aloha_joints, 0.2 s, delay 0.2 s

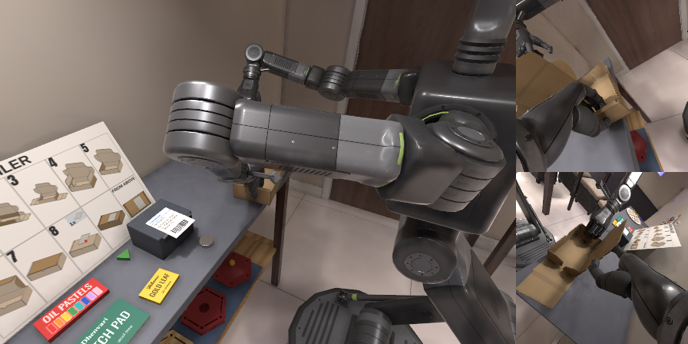R joints 78 23 -46 44 90 -103 -84, 581 -204 968, 0 0 -100, -23 97 0, 3, tips 55 74 96, 27 143 97, 5 40 64, -10 37 59, -24 37 54. L joints 105 29 -137 103 6 9 79, 426 28 843, 3 -20 -98, -18 96 -21, 19, tips 15 -32 124, 20 -66 125, 4 -67 124, -13 -65 122, -27 -65 109. Torso joints 287. Base. Camera 97 631 1364, 40 -74 -55, -88 -48 1
[1.834, 0.515, -2.396, 1.803, 0.113, 0.152, 1.373, 0.20, 0.015, -0.032, 0.124, 0.020, -0.066, 0.125, 0.004, -0.067, 0.124, -0.013, -0.065, 0.122, -0.027, -0.065, 0.109, 1.360, 0.406, -0.810, 0.766, 1.579, -1.798, -1.463, 0.03, 0.055, 0.074, 0.096, 0.027, 0.143, 0.097, 0.005, 0.040, 0.064, -0.010, 0.037, 0.059, -0.024, 0.037, 0.054, 0.287, 0.000, 0.000, 0.000]

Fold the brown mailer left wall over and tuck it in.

[1.843, 0.492, -2.414, 1.796, 0.119, 0.150, 1.385, 0.00, 0.016, -0.043, 0.121, 0.021, -0.060, 0.124, 0.004, -0.064, 0.124, -0.013, -0.062, 0.121, -0.027, -0.065, 0.109, 1.361, 0.406, -0.810, 0.765, 1.579, -1.798, -1.464, 0.03, 0.056, 0.074, 0.094, 0.027, 0.144, 0.096, 0.005, 0.040, 0.064, -0.010, 0.037, 0.059, -0.024, 0.036, 0.055, 0.287, 0.000, 0.000, 0.000]
